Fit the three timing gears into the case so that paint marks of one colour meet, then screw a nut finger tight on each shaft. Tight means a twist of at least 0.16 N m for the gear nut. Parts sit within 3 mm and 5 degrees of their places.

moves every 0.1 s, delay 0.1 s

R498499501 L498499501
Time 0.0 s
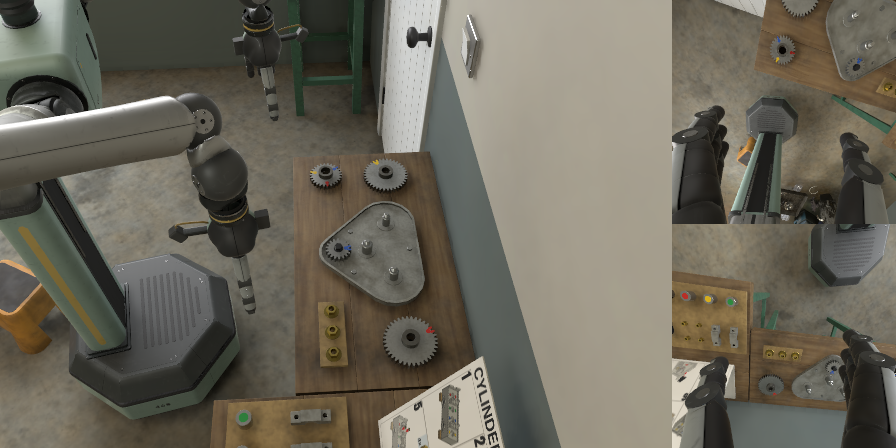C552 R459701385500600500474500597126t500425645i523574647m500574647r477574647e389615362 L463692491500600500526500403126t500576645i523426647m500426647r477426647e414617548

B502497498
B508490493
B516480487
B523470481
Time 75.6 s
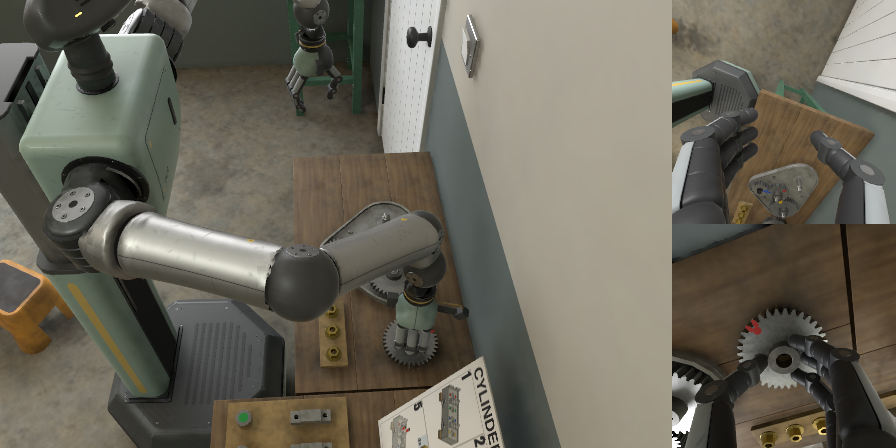C552 R537764385499600494482494402037t500473645i523513647m500527647r477513647e487656347 L486724526500600500594500534060t500540645i523462647m500462647r477462647e434642575

Ri500495500r500495500
Ri500500499r500495500
Ri500501500r500494500
Rt500506498i500496498m500497499r500497498
R499499499t500518494i500489496m500491497r500491495
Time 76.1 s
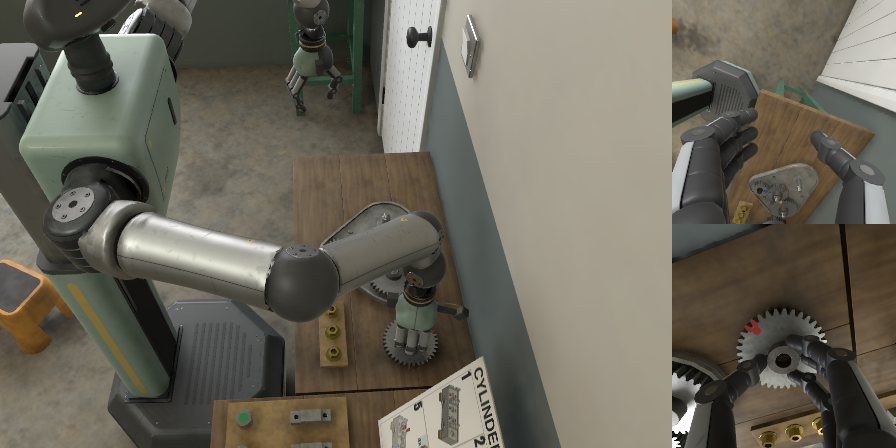C552 R537764385499600494482494402037t500472645i523511647m500527647r477509648e487656347 L486724526500600500594500534060t500540645i523462647m500462647r477462647e434642575

R499498499t500529488i500484493m500485495r500486492
R499495499t500527489m500487496r500487494
R499493499t500529487i500489495m500485496r500486494
R500490499t500529486m500483495r500485493
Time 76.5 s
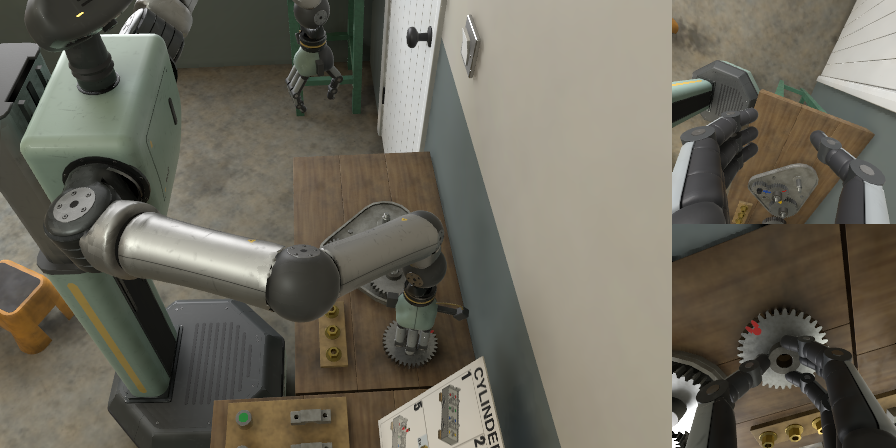C552 R537764385499600494482494402032t500476644i523505645m500525646r477508646e487656347 L486724526500600500594500534060t500540645i523462647m500462647r477462647e434642576

R499488500i500489496m500482495r500484493
R499488501t500528487i500492497m500479493r500482491
R499489500
R499488500
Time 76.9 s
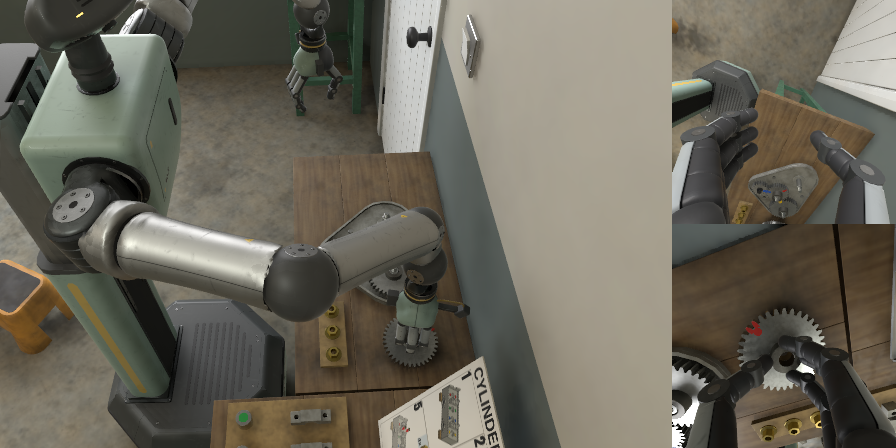C552 R537760385499600494482494402025t500480643i523503645m500523646r477509647e486654347 L486724526500600500594500534060t500540645i523462647m500462647r477462647e434642576

R499490500t500526488i500488494m500484495r500481491
R500492500500500500500
R499495500
hold
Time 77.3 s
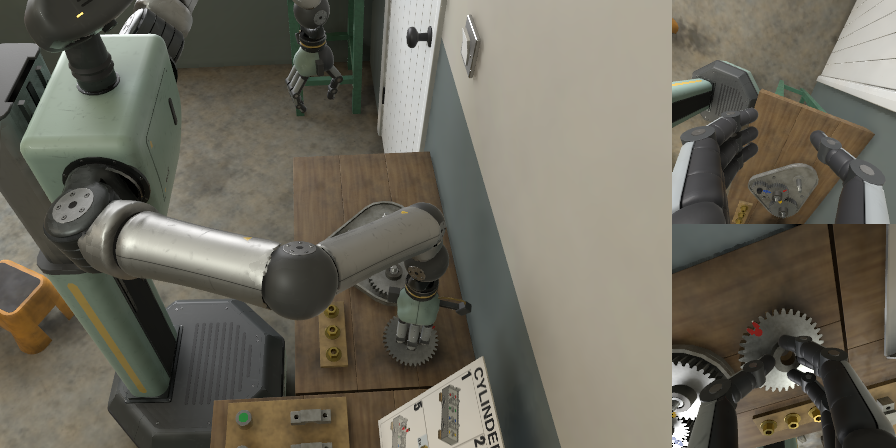C552 R537759385499600494482494402025t500481643i523504646m500523647r477510648e486653347 L486724526500600500594500534060t500540645i523462647m500462647r477462647e434642576

hold
R499497500
R499498500
R498499500
R498500500
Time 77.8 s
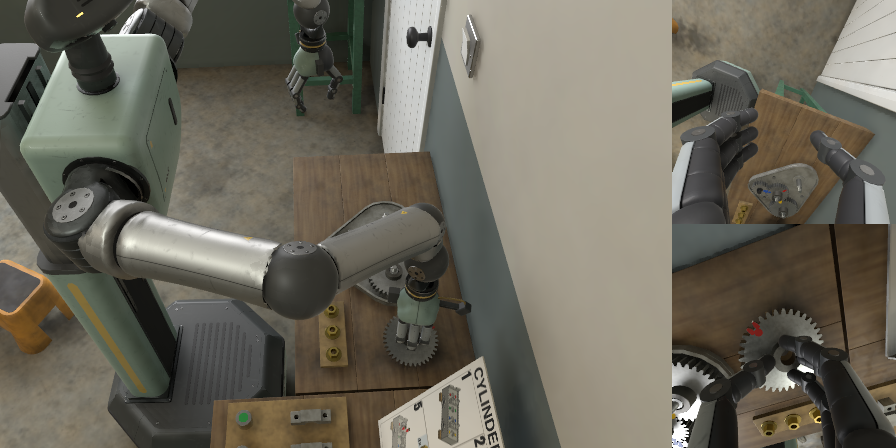C552 R537760385499600494482494402025t500481643i523504646m500523647r477510648e486653347 L486724526500600500594500534060t500540645i523462647m500462647r477462647e434642576

R499501500
R499501499
R499503499
R499504499
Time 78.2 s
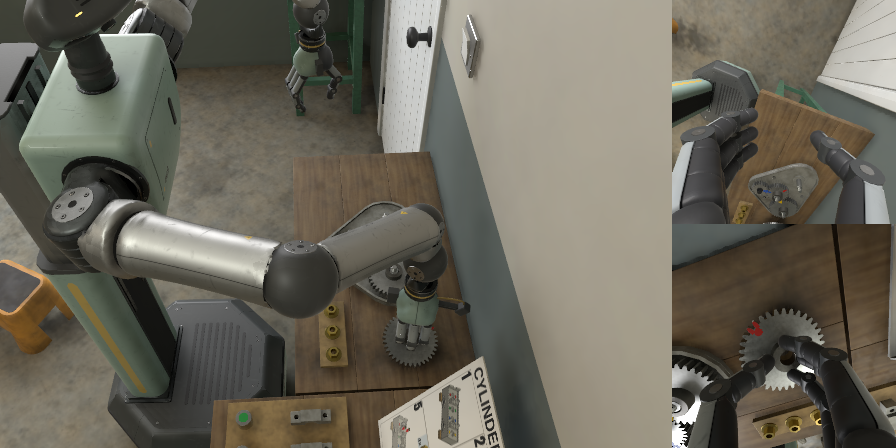C552 R537761385499600493482493402025t500481643i523503645m500523646r477509648e487654348 L486724526500600500594500534060t500540645i523462647m500462647r477462647e434642576

R499503499
R498505499t500512494i500493497m500491497r500491496
Rt500507498i500496499m500492498r500497500
Rt500485511i500512507m500505504r500513508
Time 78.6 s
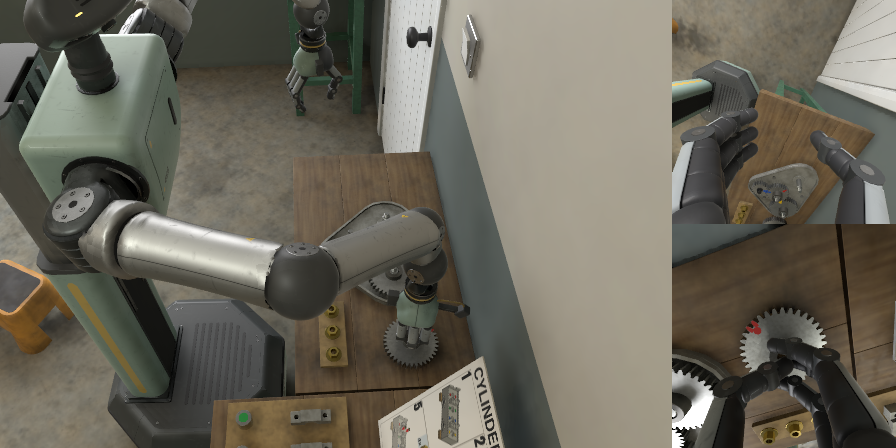C552 R537762385499600494482494402000t500501635i523490639m500511642r477490639e487655348 L486724526500600500594500534060t500540645i523462647m500462647r477462647e434642575

Rt500487510m500503504
Rt500490508m500502503
Rt500491505i500514503m500501503r500514502
Rt500485505i500520503m500505503r500515501
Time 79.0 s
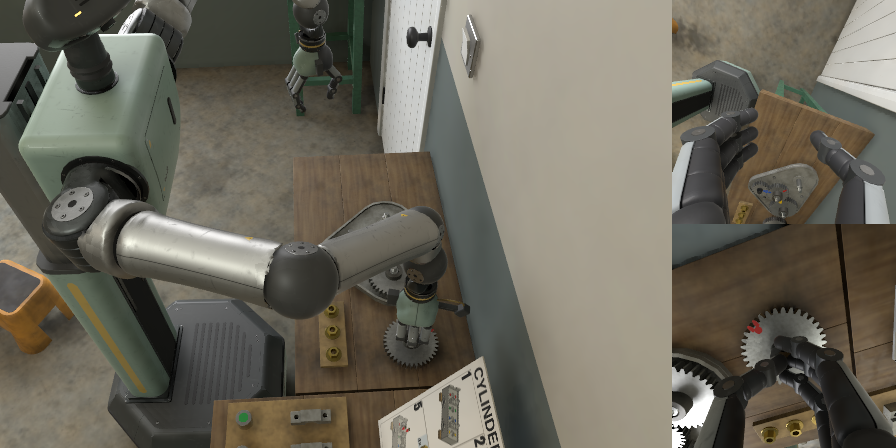C552 R537762385499600494482494402000t500495642i523500644m500511645r477501645e487655348 L486724526500600500594500534060t500540645i523462647m500462647r477462647e434642575

Rt500479505i500521502m500510503r500518501
Rt500473504i500527501m500516502r500523501
Rt500467503i500517500m500522502r500518501
Rt500461502i500511500m500526502r500513501
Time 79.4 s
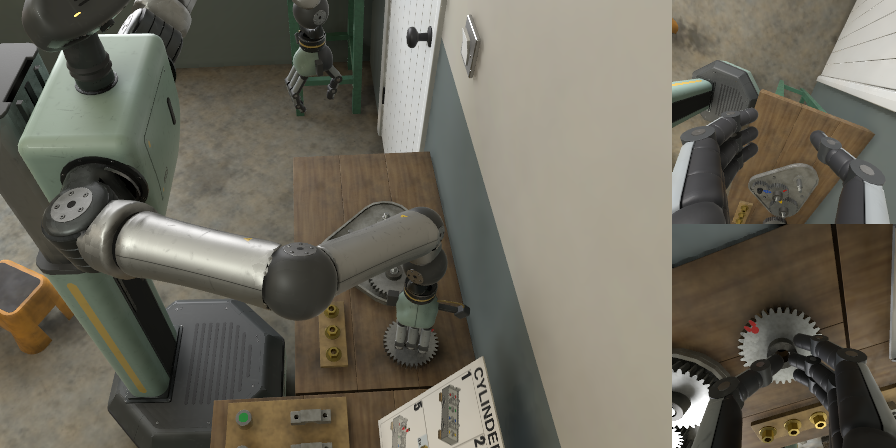C552 R537761385499600494482494402020t500483642i523526646m500521647r477524646e487655347 L486724526500600500594500534060t500540645i523462647m500462647r477462647e435642575

Rt500461500i500507501m500518500r500510501
Rt500484500i500506500m500507499r500507500
Rt500502500m500500499
Rt500511501m500498500
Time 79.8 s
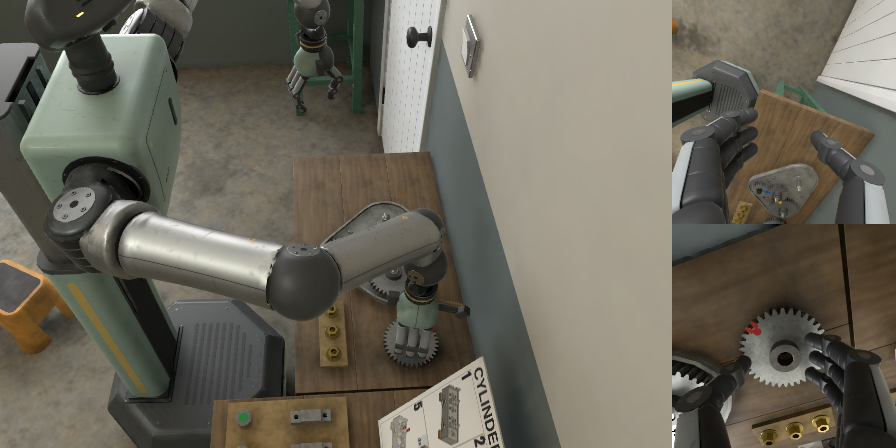C552 R537763385499600494482494402065t500454644i523534646m500536646r477533647e487655348 L486724526500600500594500534060t500540645i523462647m500462647r477462647e434642576

Ri500501500
hold
hold
R500501499
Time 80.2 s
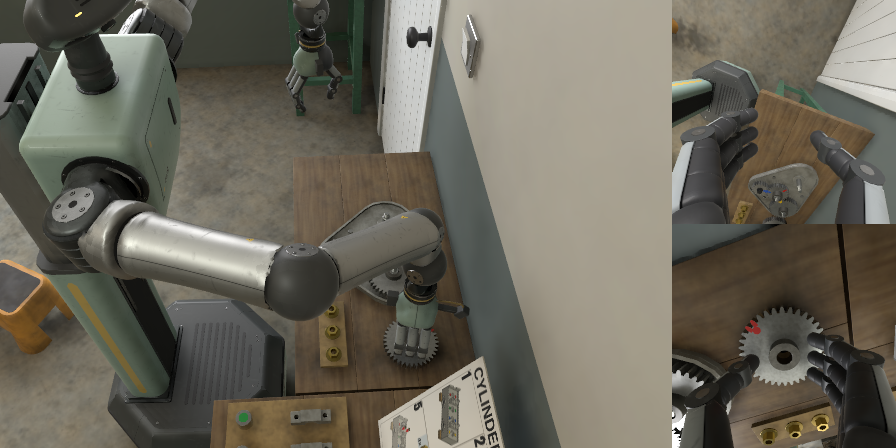C552 R537763385499600494482494402055t500463645i523535646m500535647r477534646e487655348 L486724526500600500594500534060t500540645i523462647m500462647r477462647e434642575

R499502498501500500500
R499503498502500500500
R499503498503500499500
R500503498
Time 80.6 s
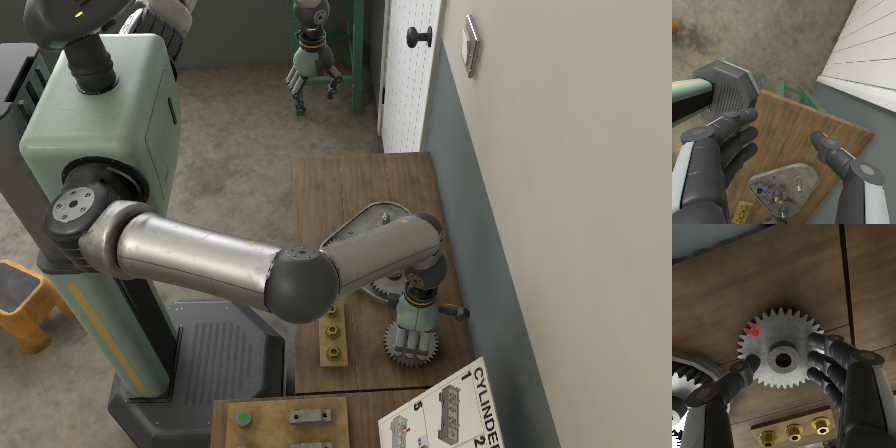C552 R537764385499600496482496402054t500463645i523535646m500535647r477534646e486656346 L486724526500600500594500534060t500540645i523462647m500462647r477462647e434642575

R500502498502500500500
Rt500501500
R499502499
hold
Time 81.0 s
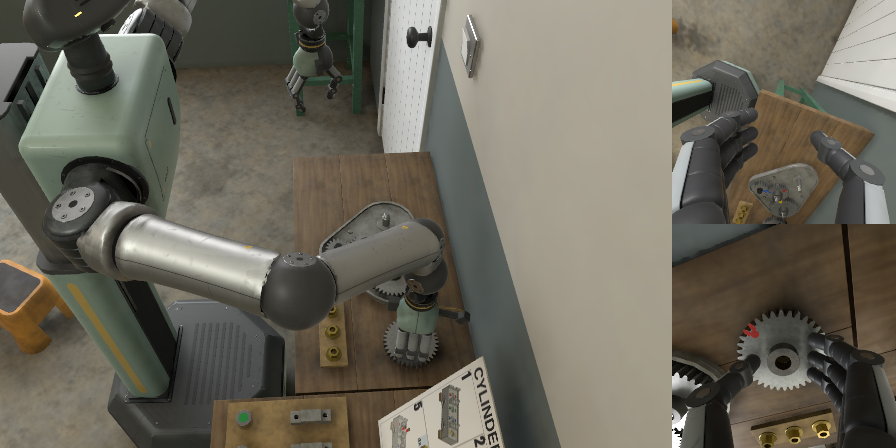C552 R538764384500600498482498402054t500464645i523535646m500535647r477534646e486657345 L486724526500600500594500534060t500540645i523462647m500462647r477462647e434642575

hold
Rt500502500i500499500m500498500r500498500
Rt500505500i500495500m500495500r500495500
Rm500495500
Ri500495500m500495500r500495500
Rt500505500i500495500m500495500r500495500
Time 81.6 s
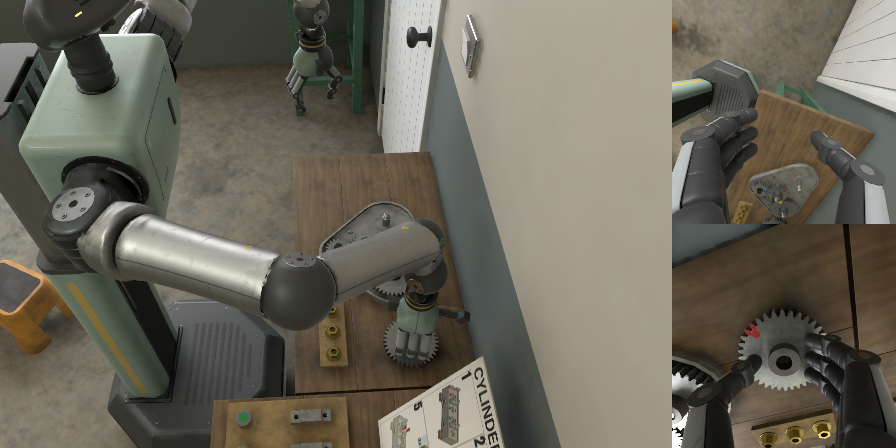C552 R538764385500600499482499402047t500466645i523530646m500530647r477530646e486657345 L486724526500600500594500534060t500540645i523462647m500462647r477462647e434642575

Rt500505500i500495500m500495500r500495500
Rt500505500i500495500m500495500r500495500
Rt500505500i500496500m500495500r500495500
Rt500505500i500496500m500499500r500495500
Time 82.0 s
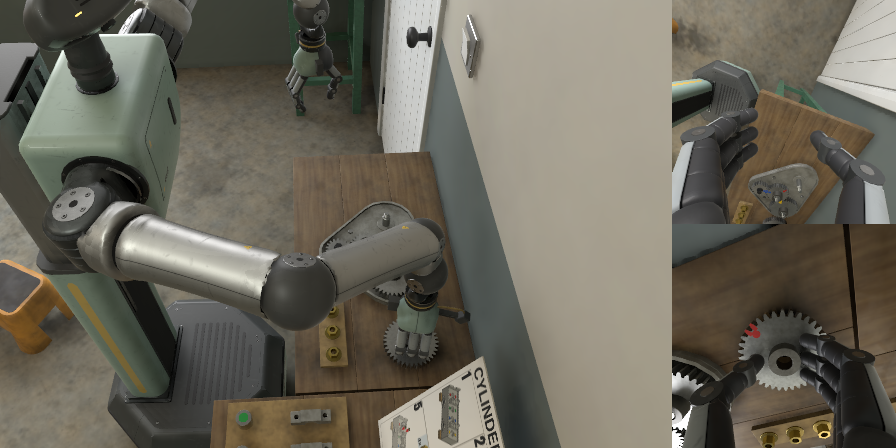C552 R538764385500600499482499402040t500469645i523525646m500526647r477524646e486657345 L486724526500600500594500534060t500540645i523462647m500462647r477462647e434642575

Rt500505500i500496500r500495500
Rt500505500i500496500r500495500
Rt500505500i500496500r500495500
Rt500505500i500496500r500495500
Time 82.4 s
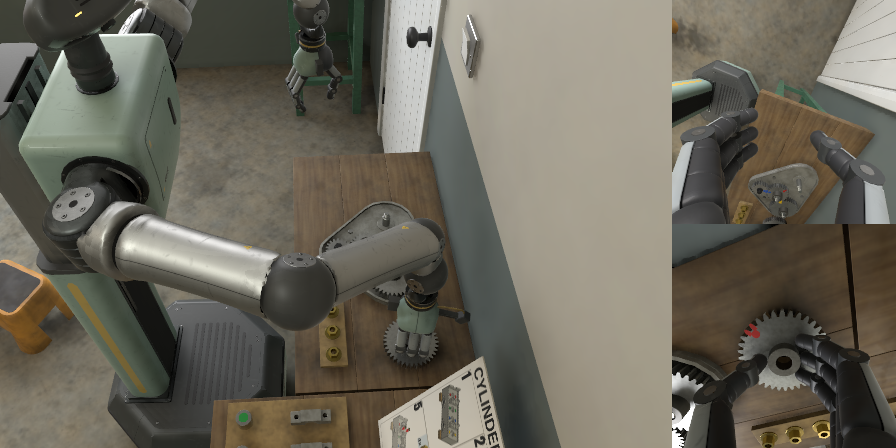C552 R538764385500600499482499402037t500472645i523520646m500526647r477518646e486657345 L486724526500600500594500534060t500540645i523462647m500462647r477462647e434642575

Rt500505500i500496500r500495500
Rt500505500i500496500r500495500
Rt500501500i500496500r500499500
Ri500496501r500501500
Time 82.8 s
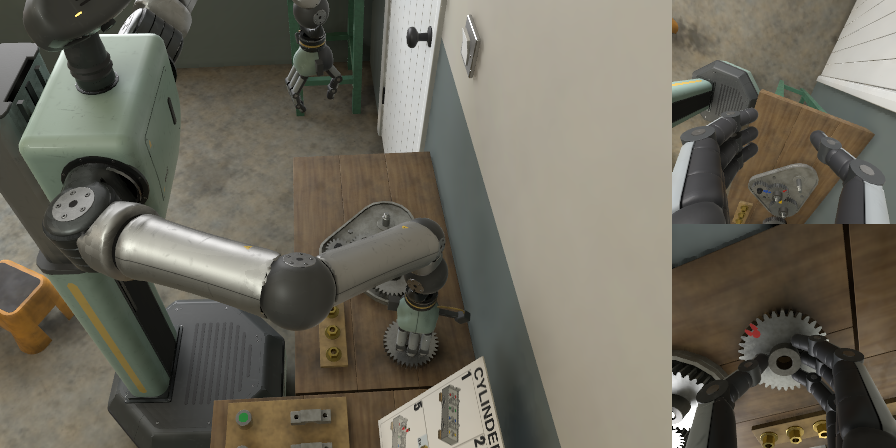C552 R538764385500600499482499402035t500474645i523516646m500526647r477515647e486657345 L486724526500600500594500534060t500540645i523462647m500462647r477462647e434642575

Ri500496500
Ri500495500
Ri500494500
Ri500495500
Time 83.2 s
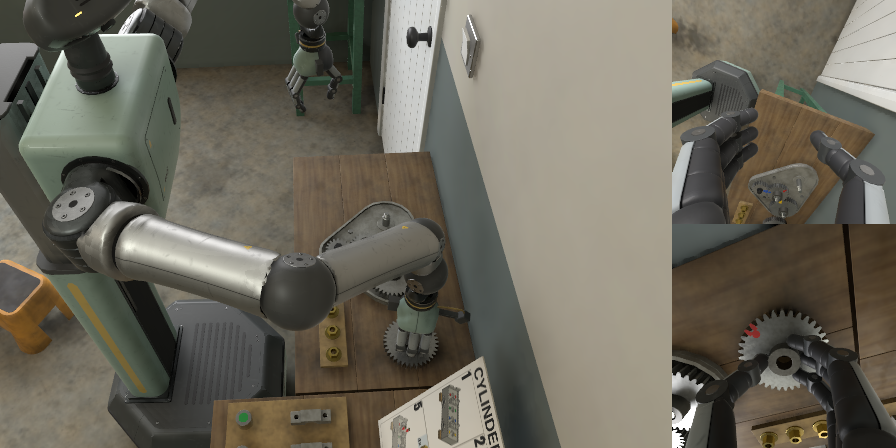C552 R538764385500600499482499402036t500473645i523511647m500526647r477516647e486657345 L486724526500600500594500534060t500540645i523462647m500462647r477462647e434642575

Ri500495500
Ri500499500r500499500
Rt500513496i500495497m500493498r500493497
Rt500525490i500490494m500486496r500487495
R498500498t500532485i500486492m500482494r500484493
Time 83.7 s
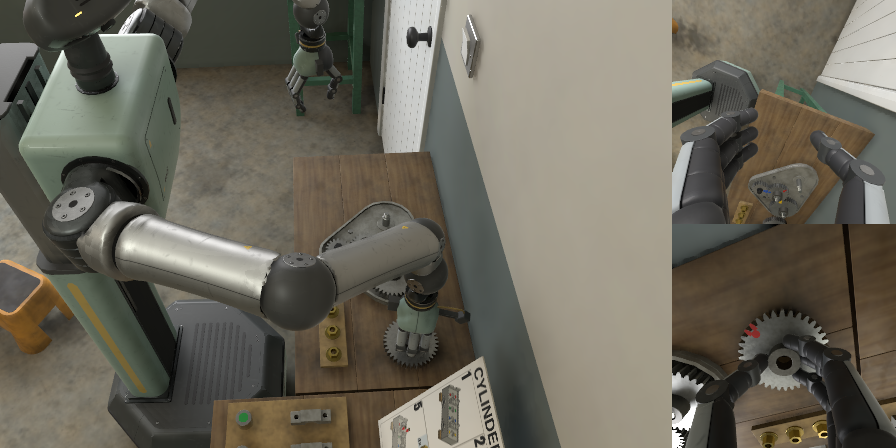C552 R538764385500600499482499402033t500475645i523506646m500525647r477514646e486657345 L486724526500600500594500534060t500540645i523462647m500462647r477462647e434642575

R498498498i500490496r500486495
R498496498i500495499m500480494r500487495
R499494499i500498501r500486495
R499492499t500528487i500499500m500478493r500485494
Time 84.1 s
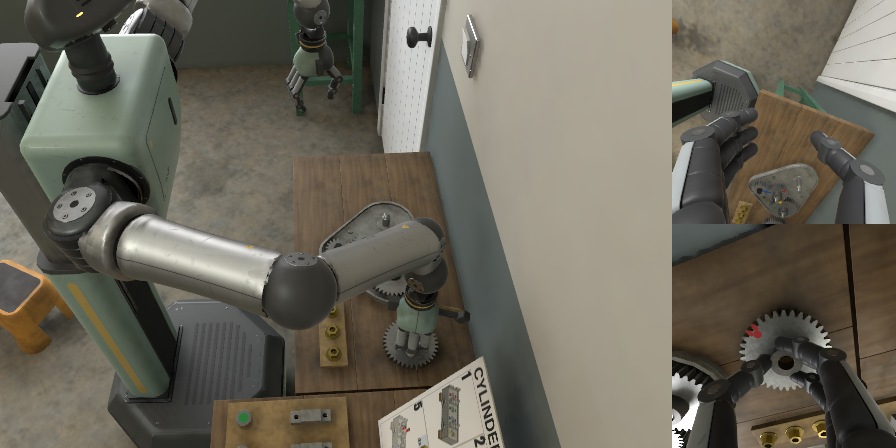C552 R537764384499600498482498402031t500478644i523499643m500527647r477513646e486656345 L486724526500600500594500534060t500540645i523462647m500462647r477462647e434642575

R499490500t500527487
R499490500
R500490500
R500490500
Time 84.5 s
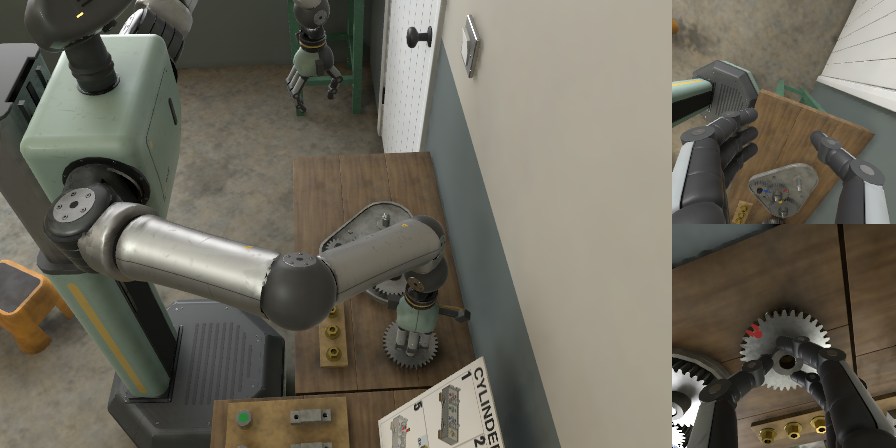C552 R537762384499600498482498402031t500479644i523500644m500527647r477513646e486655344 L486724526500600500594500534060t500540645i523462647m500462647r477462647e434642576

R499488500m500476492r500484493
hold
R499494500
hold
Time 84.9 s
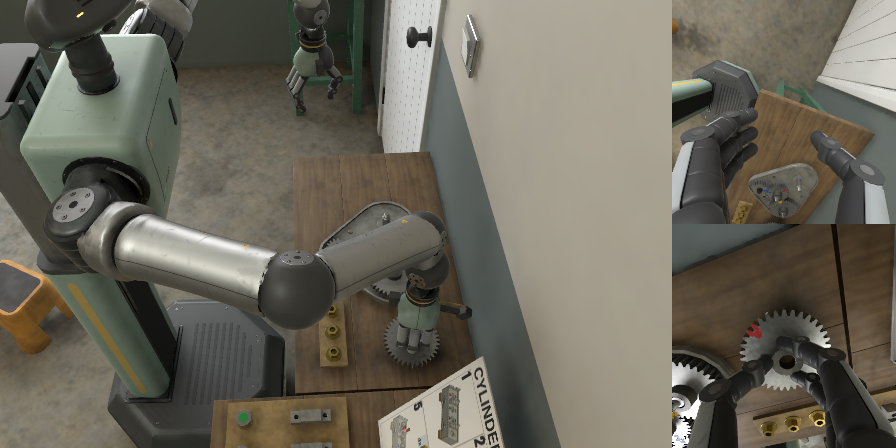C552 R538760384499600498482498402031t500479644i523500644m500527647r477513646e485654344 L486724526500600500594500534060t500540645i523462647m500462647r477462647e434642576

hold
R499495500500501500500i500499500m500476491
R499493500500503500500
R499490500499505500500
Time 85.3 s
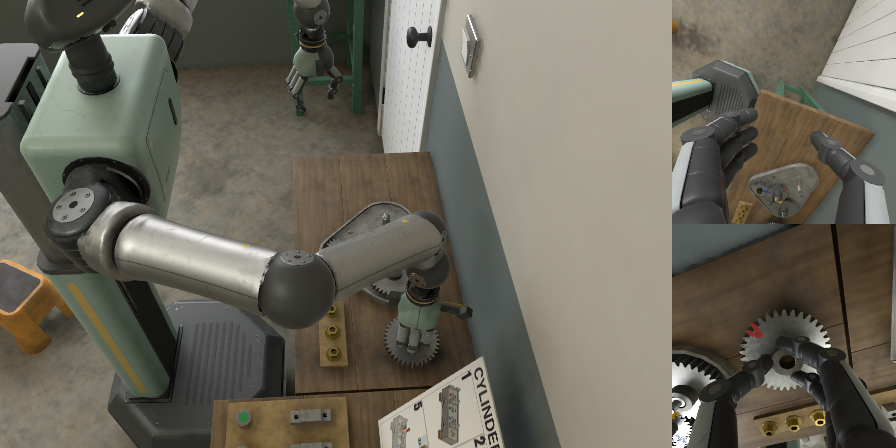C552 R538759384499600498480498402031t500479644i523501644m500527647r477513646e485654344 L486724526500600500594500534060t500540645i523462647m500462647r477462647e434642576

R498489500499506500500
R498488501500507500500
R498486501500509500500
R499484502500510500500
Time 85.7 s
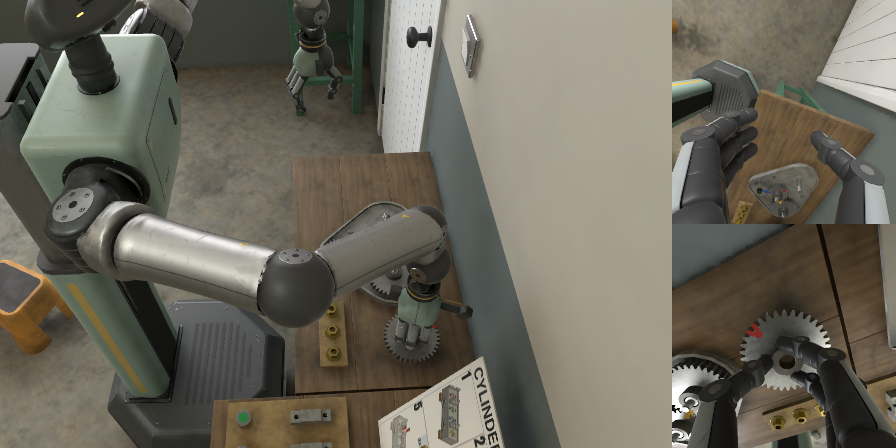C552 R538756385499600498469497405031t500479644i523501644m500527647r477513646e485653344 L486724526500600500594500534060t500540645i523462647m500462647r477462647e434642576

R499483504500511500500
R498484507499513500500i500500501m500475490r500483492
R496484510499514500500
R496485513500515500500
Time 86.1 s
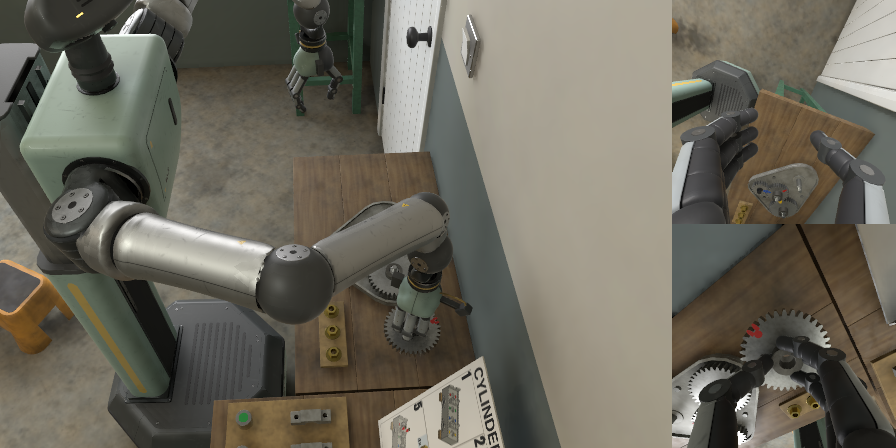C552 R537750388498600497452497412031t500479644i523501645m500527647r477513646e485651345 L486724526500600500594500534060t500540645i523462647m500462647r477462647e434642576

R495486514500516500500
R495486517500518500500e504492514
R496487518499519500500e505490517
R497488520499519500500
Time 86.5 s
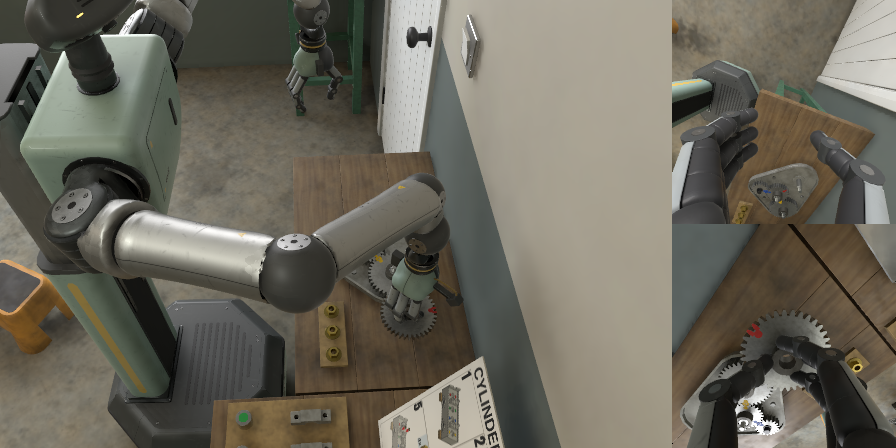C552 R536746395498600497430497429031t500479644i523501645m500527647r477513646e486648349 L486724526500600500594500534060t500540645i523462647m500462647r477462647e434642576

R497491520500519500500e505495517
R497493520500519500500e504493518
R497493520500519500500
R496494520500519501500e505499517
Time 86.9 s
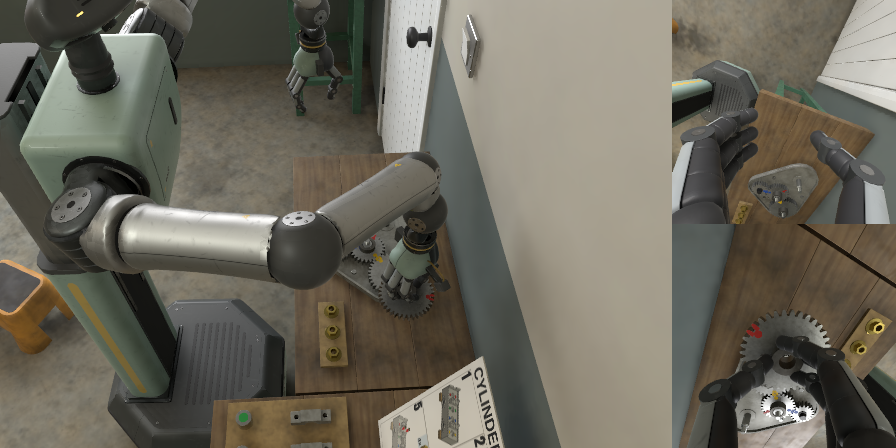C552 R535744404497600498412496452031t500479644i523501645m500527647r477513646e488647356 L486724526500600500594500534060t500540645i523462647m500462647r477462647e434642576

R496494520500518501500e504494519
R496494520500518500500
R496494521500519500500
R496495520500519500500t500526488i500501500e503501517
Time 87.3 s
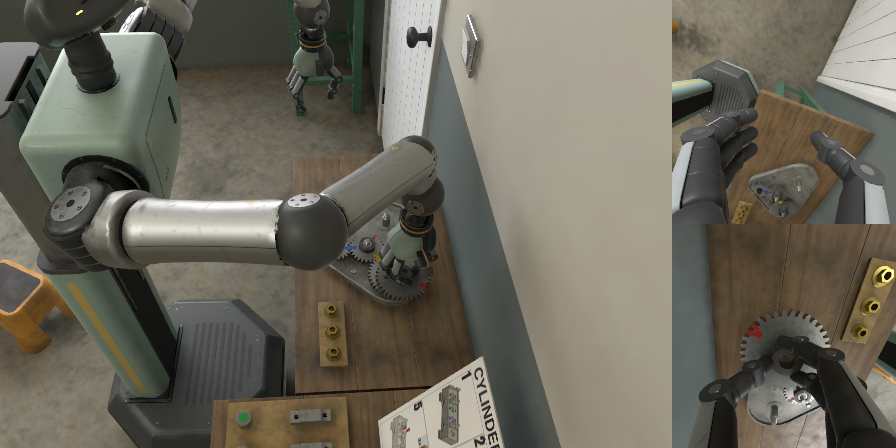C552 R534743413496600499402495478031t500479644i523501645m500527647r477513646e490646362 L486724526500600500594500534060t500540645i523462647m500462647r477462647e434641576

R496495521500519500500e502495520
R496495520500519500500
R496495522500519500500
R496497520500519501500e504506517
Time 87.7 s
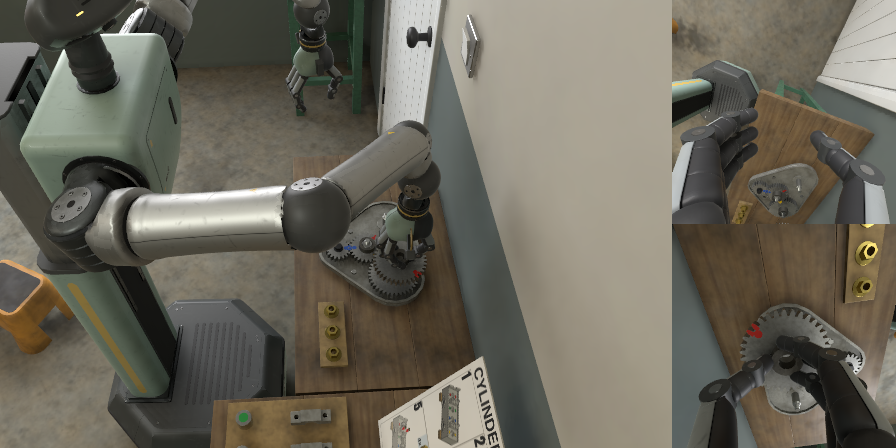C552 R533743423495600499400495508031t500479644i523501645m500527647r477513646e491647369 L486724526500600500594500534060t500540645i523462647m500462647r477462647e434642576

R496498520501519500500e502501518
R496497520500519500500e501497518
R495496520500519500500i500502501m500474490
R496495520501519500500
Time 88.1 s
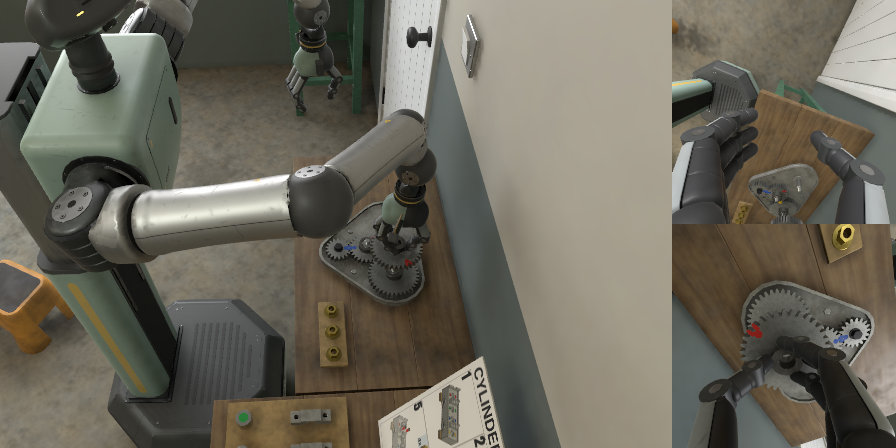C552 R532743432495600501407495536031t500479644i523501645m500527647r477513646e492647376 L486724526500600500594500534060t500540645i523462647m500462647r477462647e434641576

R497498518501519500500
R498497520501519500500e501504519
R497497520500519501500e499498522
R496497521500519500500
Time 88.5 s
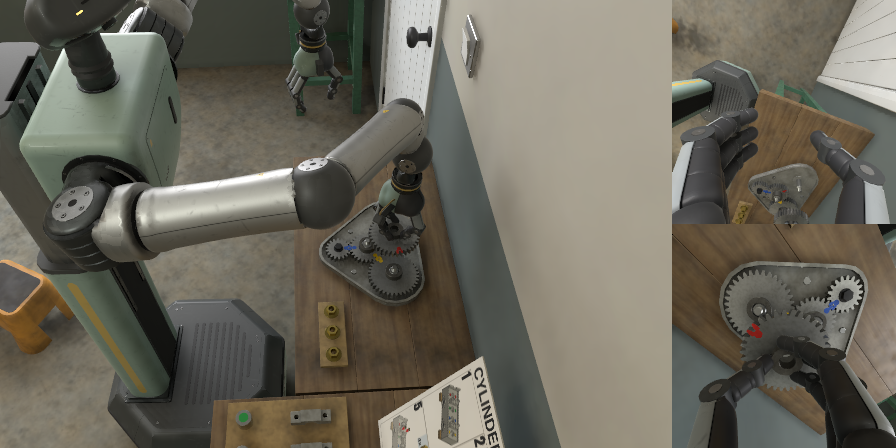C552 R531744441494600503421494561031t500479644i523501645m500527647r477513646e492649382 L486724526500600500594500534060t500540645i523462647m500462647r477462647e434641576

R496498521501519500500
R496499519501518500500
R498499517501517500500
R497500516500516500500e499506517
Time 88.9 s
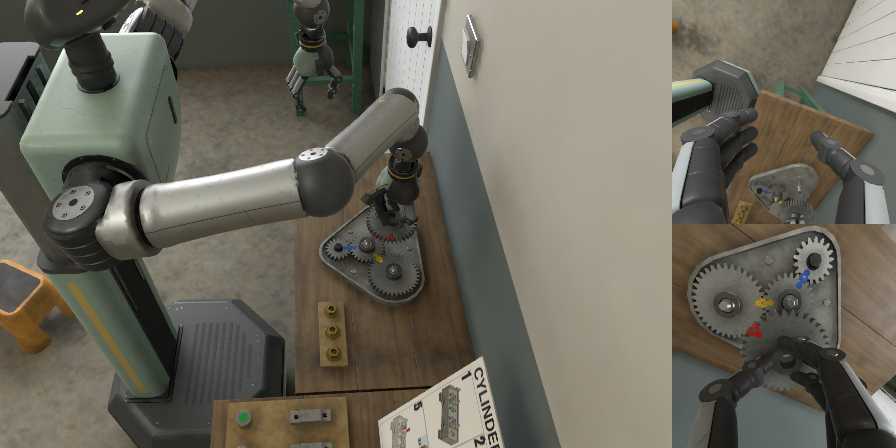C552 R530745450495600505441493581031t500479644i523501645m500527647r477513646e493652388 L486724526500600500594500534060t500540645i523462647m500462647r477462647e434641575

R497500515500515500500e498501517
R497499513501512500500t500525488i500503501m500474489e498498515
R498498511501511500500
R497499509500510500500
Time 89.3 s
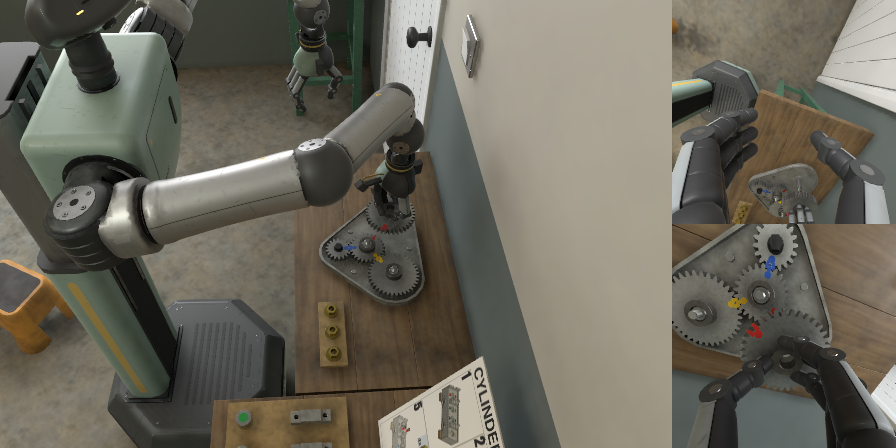C552 R530747457496600506459493591031t500479644i523501645m500527647r477513646e492653394 L486724526500600500594500534060t500540645i523462647m500462647r477462647e434641575

R497499508501509500500
R497499507501508500500
R497499505500507500500
R498498504500505499500
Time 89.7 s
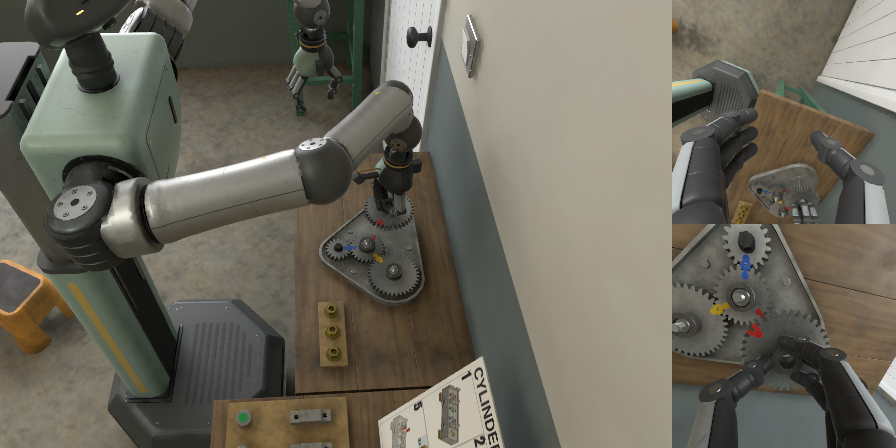C552 R529748460496600506471493595031t500479644i523502645m500527647r477513646e492655397 L486724526500600500594500534060t500540645i523462647m500462647r477462647e434641575

R499498502500503499500
R498497500501502500500
Ri500503502m500473489
hold
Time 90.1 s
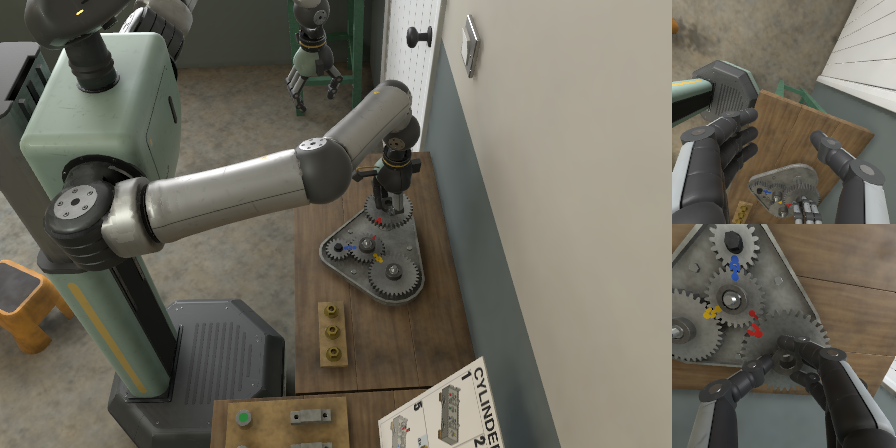C552 R529749461497600507474493596031t500479644i523502645m500527647r477513646e492656397 L486724526500600500594500534060t500540645i523462647m500462647r477462647e434641575

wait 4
R499495498
hold
hold
hold
R497497499
R497498498500500500500
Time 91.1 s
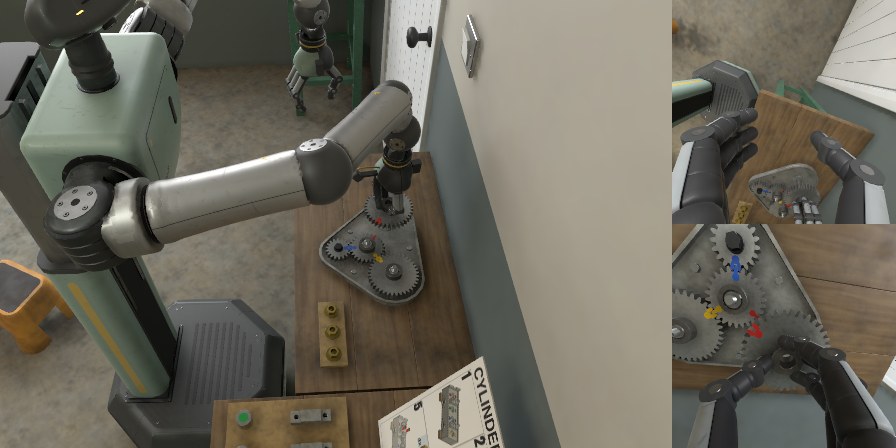C552 R529749461497600507474493596031t500479644i523502645m500527647r477513646e492656397 L486724526500600500594500534060t500540645i523462647m500462647r477462647e434641575

R497499498
R497500498499500500500
R497501498
R498501499500500501500
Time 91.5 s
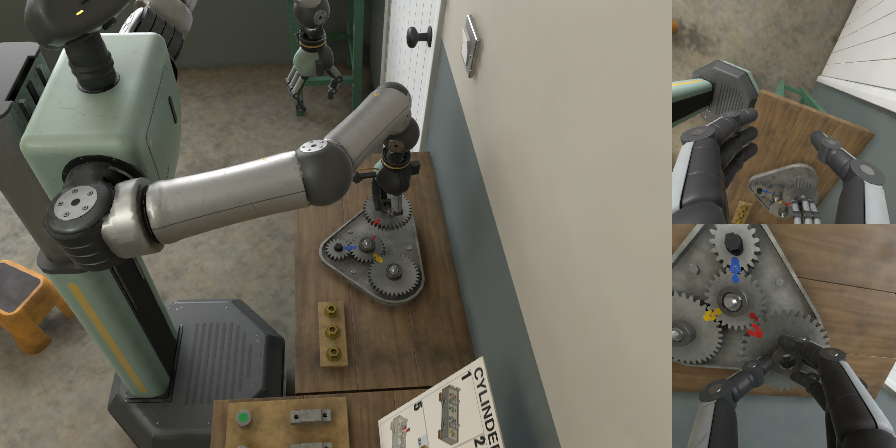C552 R529750461497600506474494596031t500479644i523502645m500527647r477513646e492657397 L486724526500600500594500534060t500540645i523462647m500462647r477462647e434641575

R499501499
R499501499
R498500499500500500500
R498498500
